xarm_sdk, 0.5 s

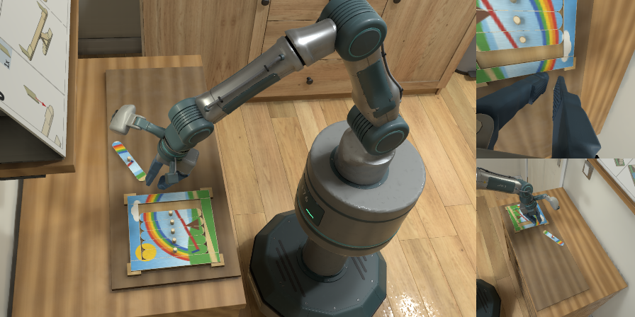R 631 -18 75, 30 -17 -94, 80 -49 34, 14. Camera 800 729 1143, -29 -55 -78, -94 34 10
arm.set_servo_cartesian([631.5, -18.1, 75.3, 159.9, -0.6, 59.0])
arm.set_gripper_position(134)

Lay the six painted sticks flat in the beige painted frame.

arm.set_servo_cartesian([647.8, -74.6, 72.5, 160.0, -0.2, 39.2])
